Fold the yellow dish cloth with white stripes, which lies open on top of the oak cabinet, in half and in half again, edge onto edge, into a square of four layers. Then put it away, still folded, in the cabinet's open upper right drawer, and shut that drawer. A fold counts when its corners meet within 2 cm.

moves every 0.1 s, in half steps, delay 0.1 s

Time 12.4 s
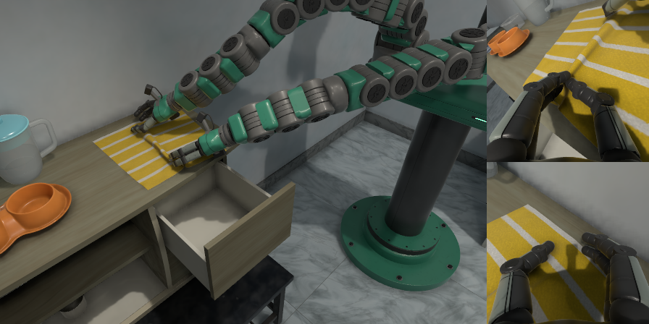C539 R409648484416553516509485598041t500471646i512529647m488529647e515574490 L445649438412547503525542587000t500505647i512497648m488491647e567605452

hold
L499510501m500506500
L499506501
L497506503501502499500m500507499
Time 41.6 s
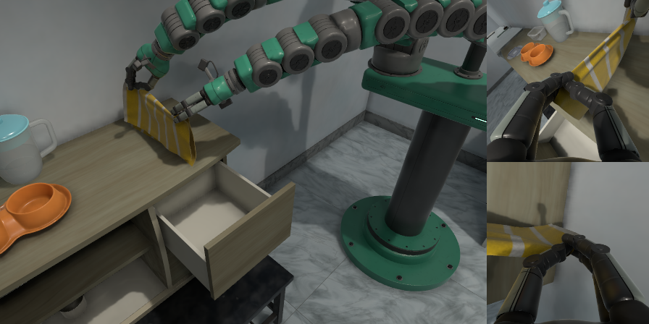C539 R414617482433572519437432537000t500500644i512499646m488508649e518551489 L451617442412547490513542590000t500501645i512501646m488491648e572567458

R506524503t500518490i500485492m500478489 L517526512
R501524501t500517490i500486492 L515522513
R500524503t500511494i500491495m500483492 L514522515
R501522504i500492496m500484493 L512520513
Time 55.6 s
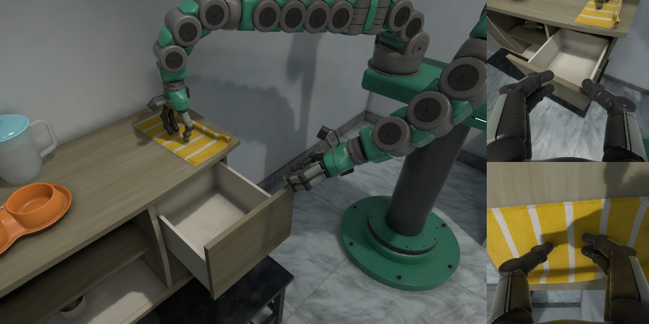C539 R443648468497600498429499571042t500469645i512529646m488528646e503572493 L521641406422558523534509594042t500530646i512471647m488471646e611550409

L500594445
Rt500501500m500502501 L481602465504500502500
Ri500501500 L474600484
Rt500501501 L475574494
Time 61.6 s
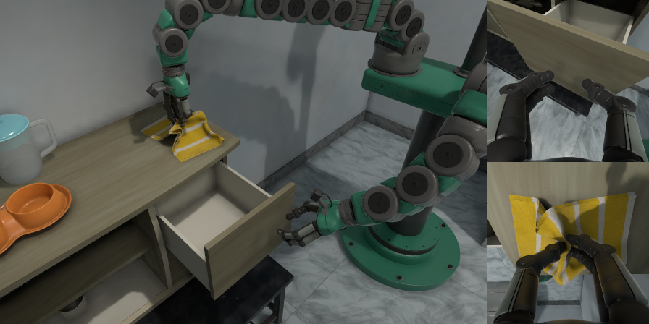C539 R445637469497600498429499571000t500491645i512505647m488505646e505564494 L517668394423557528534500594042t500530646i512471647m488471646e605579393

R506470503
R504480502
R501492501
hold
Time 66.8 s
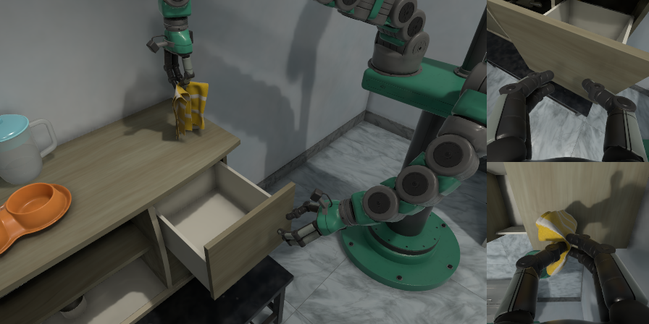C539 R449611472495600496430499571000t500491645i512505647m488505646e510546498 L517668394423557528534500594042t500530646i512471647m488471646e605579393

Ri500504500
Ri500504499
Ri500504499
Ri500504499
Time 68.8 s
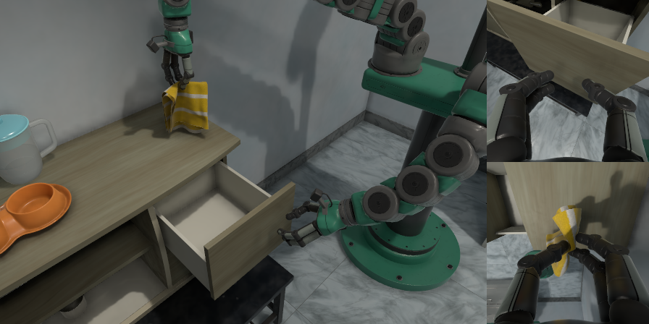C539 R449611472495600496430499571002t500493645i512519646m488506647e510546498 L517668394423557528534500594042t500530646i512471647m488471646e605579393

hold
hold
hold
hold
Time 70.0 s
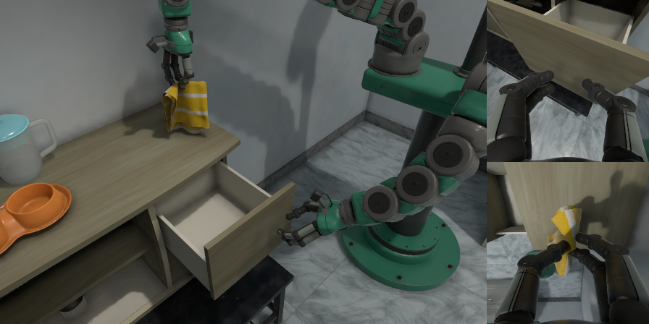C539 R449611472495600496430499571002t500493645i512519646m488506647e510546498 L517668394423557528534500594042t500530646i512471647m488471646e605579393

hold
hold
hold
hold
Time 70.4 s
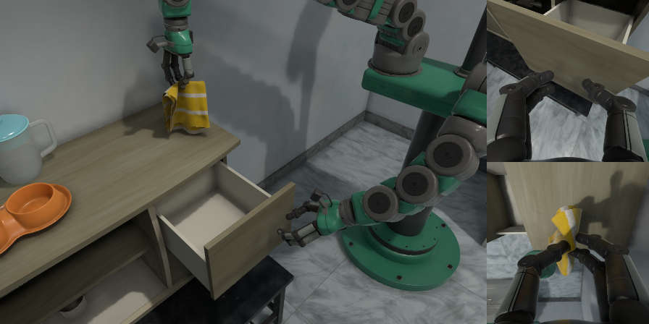C539 R449611472495600496430499571002t500494645i512519646m488507647e510546498 L517668394423557528534500594042t500530646i512471647m488471646e605579393

hold
hold
hold
hold
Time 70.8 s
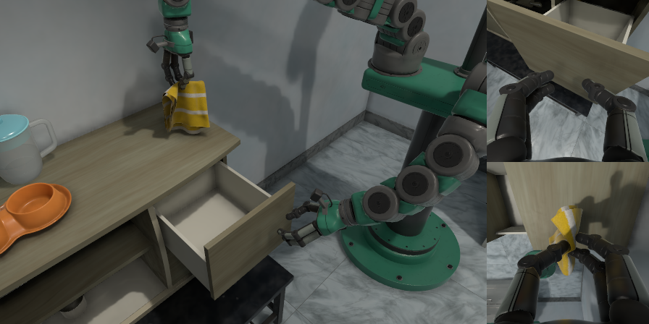C539 R449611472495600496430499571002t500494645i512519646m488507647e510546498 L517668394423557528534500594042t500530646i512471647m488471646e605579393

hold
hold
hold
hold
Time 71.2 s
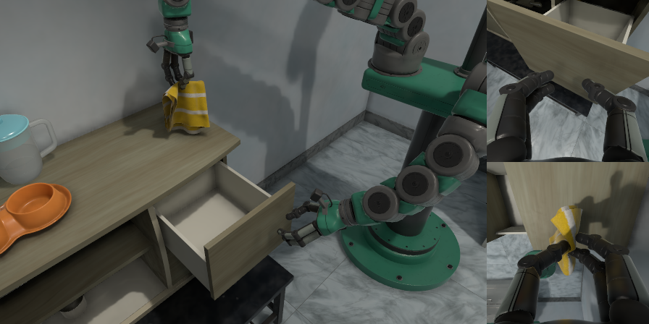C539 R449611472495600496430499571002t500494645i512519646m488507647e510546498 L517668394423557528534500594042t500530646i512471647m488471646e605579393

hold
hold
hold
hold
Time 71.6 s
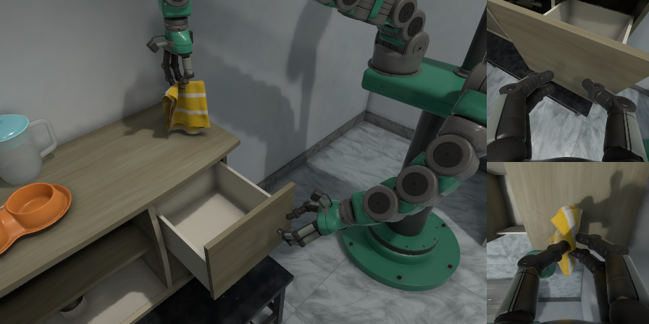C539 R449611472495600496430499571002t500494645i512519646m488507647e510546498 L517668394423557528534500594042t500530646i512471647m488471646e605579393

hold
hold
hold
hold
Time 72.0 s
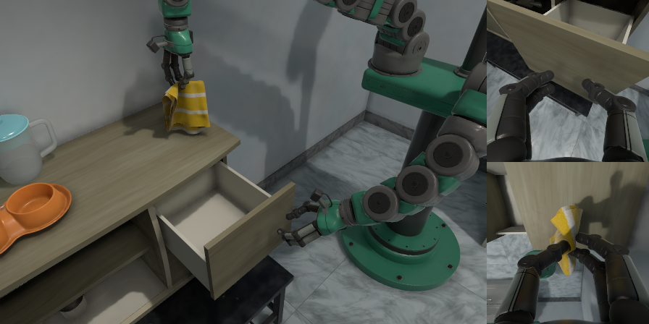C539 R449611472495600496430499571002t500494645i512519646m488507647e510546498 L517668394423557528534500594042t500530646i512471647m488471646e605579393

hold
hold
hold
hold
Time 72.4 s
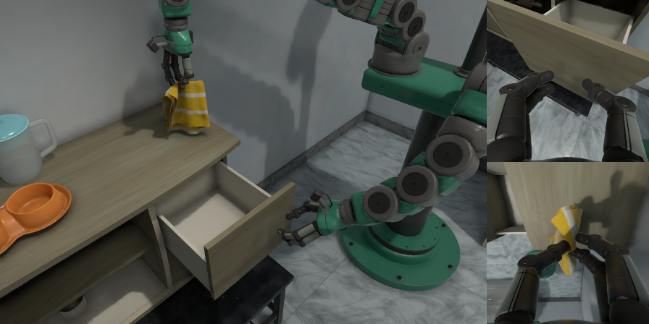C539 R449611472495600496430499571002t500494645i512519646m488507647e510546498 L517668394423557528534500594042t500530646i512471647m488471646e605579393

hold
hold
hold
hold
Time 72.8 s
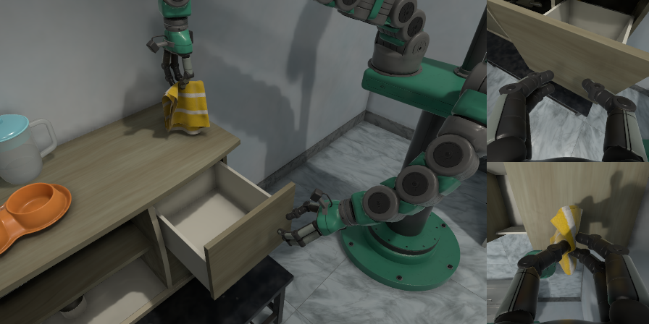C539 R449611472495600496430499571002t500494644i512519646m488507647e510546498 L517668394423557528534500594042t500530646i512471647m488471646e605579393

hold
hold
hold
hold
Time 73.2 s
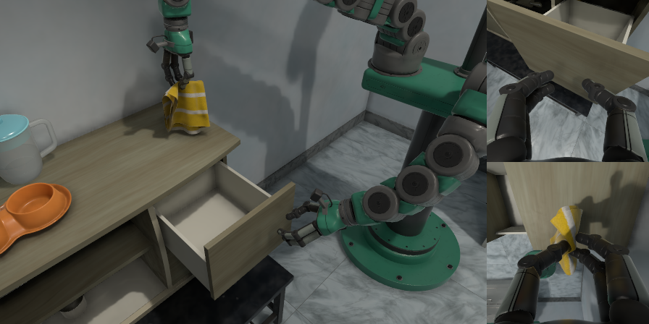C539 R449611472495600496430499571002t500494644i512519646m488507647e510546498 L517668394423557528534500594042t500530646i512471647m488471646e605579393

hold
hold
hold
hold
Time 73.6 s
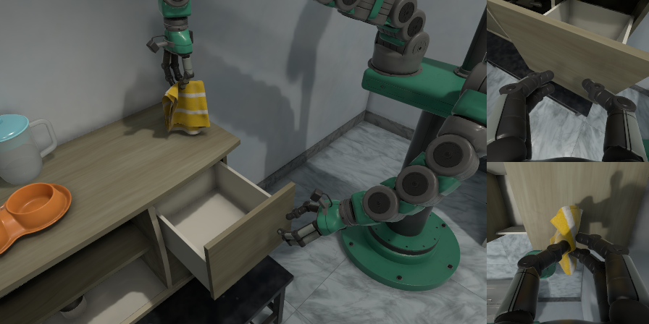C539 R449611472495600496430499571002t500494644i512519646m488507647e510546498 L517668394423557528534500594042t500530646i512471647m488471646e605579393

hold
hold
hold
hold
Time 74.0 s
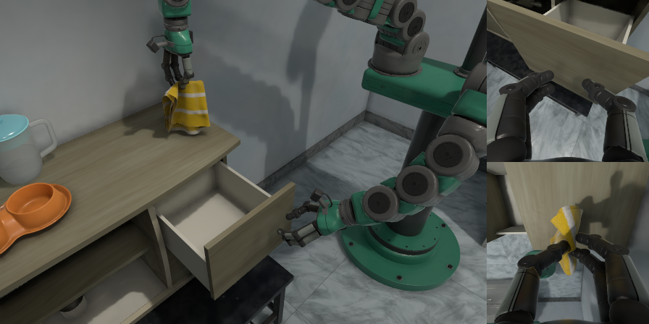C539 R449611472495600496430499571002t500494644i512519646m488507647e510546498 L517668394423557528534500594042t500530646i512471647m488471646e605579393

hold
hold
hold
hold
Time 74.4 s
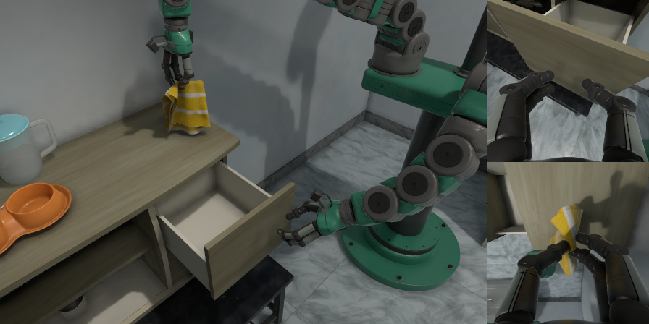C539 R449611472495600496430499571002t500494644i512519646m488507647e510546498 L517668394423557528534500594042t500530646i512471647m488471646e605579393

hold
hold
hold
hold
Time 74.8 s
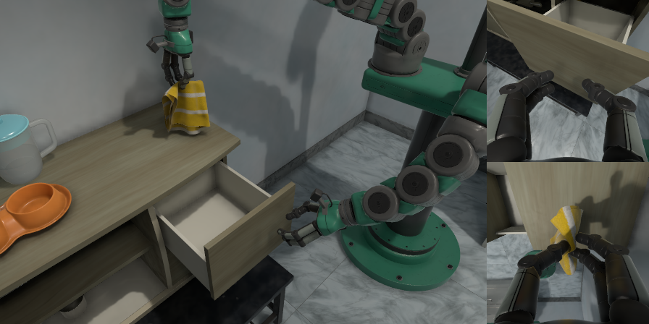C539 R449611472495600496430499571002t500494644i512519646m488507647e510546498 L517668394423557528534500594042t500530646i512471647m488471646e605579393

hold
hold
hold
hold
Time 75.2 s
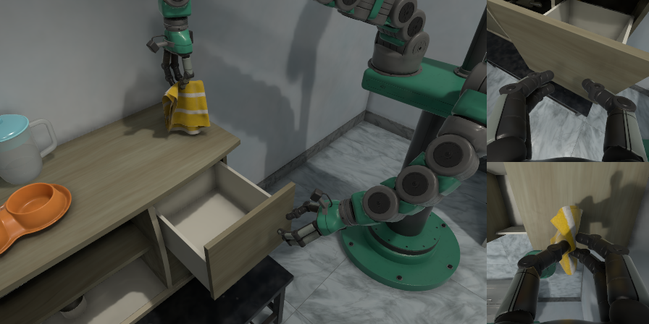C539 R449611472495600496430499571002t500494644i512519646m488507647e510546498 L517668394423557528534500594042t500530646i512471647m488471646e605579393

hold
hold
hold
hold
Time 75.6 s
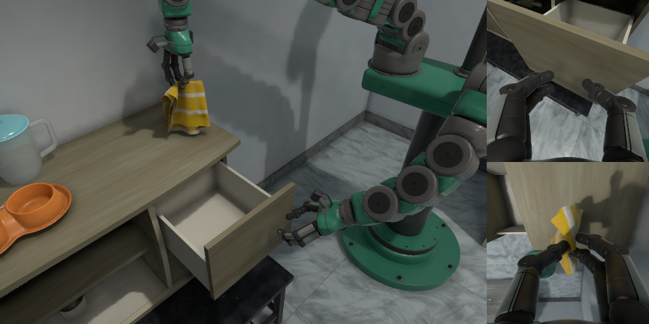C539 R449611472495600496430499571002t500494644i512519646m488507647e510546498 L517668394423557528534500594042t500530646i512471647m488471646e605579393

hold
hold
hold
hold
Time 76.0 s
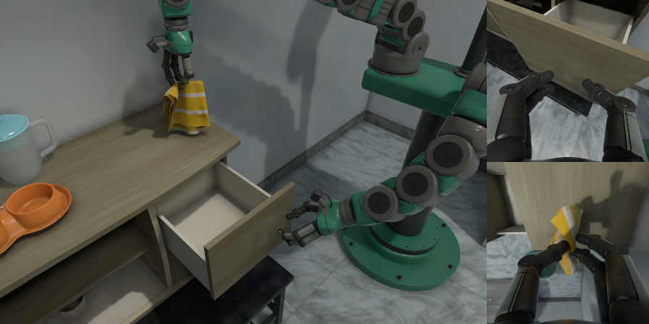C539 R449611472495600496430499571002t500494644i512519646m488507647e510546498 L517668394423557528534500594042t500530646i512471647m488471646e605579393

hold
hold
hold
hold
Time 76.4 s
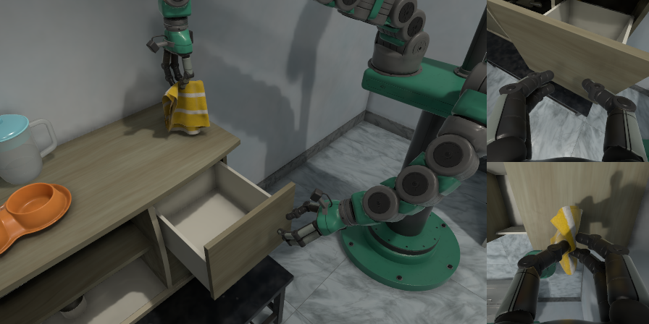C539 R449611472495600496430499571002t500494644i512519646m488507647e510546498 L517668394423557528534500594042t500530646i512471647m488471646e605579393

hold
hold
hold
hold
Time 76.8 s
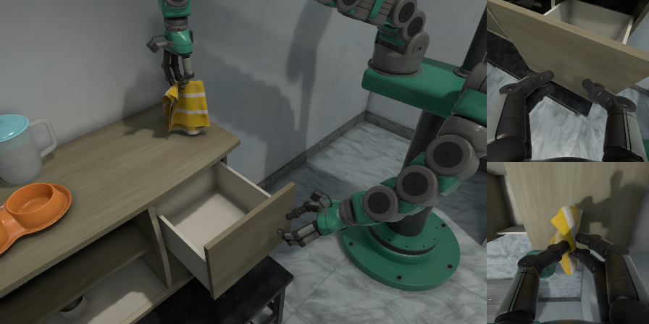C539 R449611472495600496430499571002t500494644i512519646m488507647e510546498 L517668394423557528534500594042t500530646i512471647m488471646e605579393

hold
hold
hold
hold
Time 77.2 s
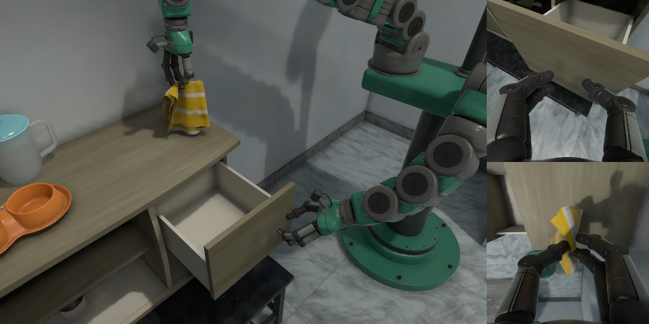C539 R449611472495600496430499571002t500494644i512519646m488507647e510546498 L517668394423557528534500594042t500530646i512471647m488471646e605579393

hold
hold
hold
hold
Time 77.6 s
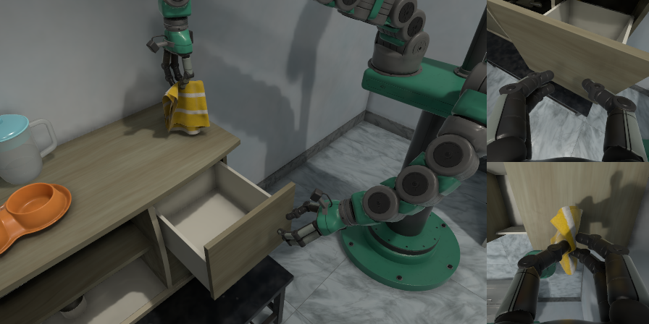C539 R449611472495600496430499571002t500494644i512519646m488507647e510546498 L517668394423557528534500594042t500530646i512471647m488471646e605579393

hold
hold
hold
hold
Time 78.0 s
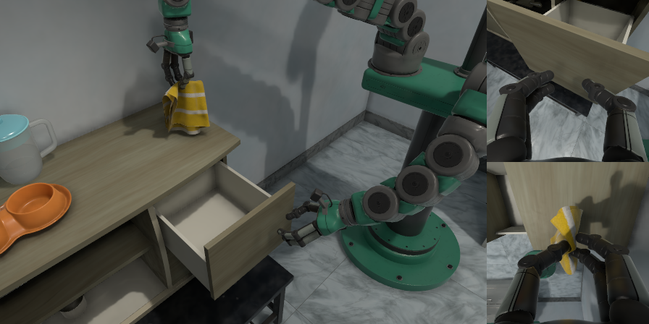C539 R449611472495600496430499571002t500494644i512519646m488507647e510546498 L517668394423557528534500594042t500530646i512471647m488471646e605579393

hold
hold
hold
hold
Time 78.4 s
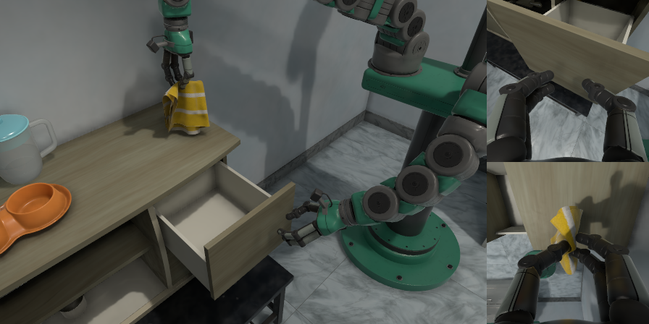C539 R449611472495600496430499571002t500494644i512519646m488507647e510546498 L517668394423557528534500594042t500530646i512471647m488471646e605579393

hold
hold
hold
R497506503
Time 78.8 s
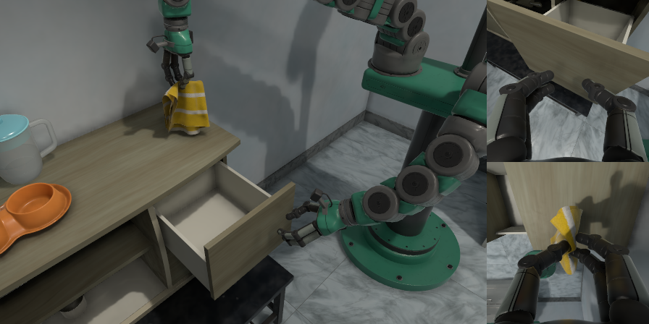C539 R449611472495600496430499571002t500494644i512519646m488507647e510546498 L517668394423557528534500594042t500530646i512471647m488471646e605579393

R493512507
R488514514
R484516518
R481516521
